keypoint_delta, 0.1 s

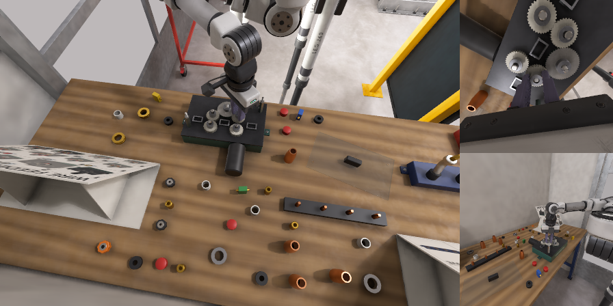R 25 522 392, 0 100 -1, -59 1 81, 20. Base. Camera 609, 0 90 44, 100 0 0

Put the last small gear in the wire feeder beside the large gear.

R500506500494500508506500492 B500500500
